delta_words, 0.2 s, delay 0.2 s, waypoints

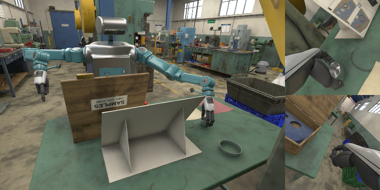R -535 343 787, 0 100 0, 21 0 -98, 0, tips 33 78 95, 29 110 121, 6 40 64. L 372 465 758, 0 100 0, 3 0 100, 66, tips 15 -6 124, 21 -87 125, 4 -87 125. Base. Camera 502, 1 38 92, 100 -2 0

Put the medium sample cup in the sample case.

R right 0 ccw 1t500500500i500500500m500500500 L up 1 tipaway 0 close 15t500492500i500508500m500508500 B500499500
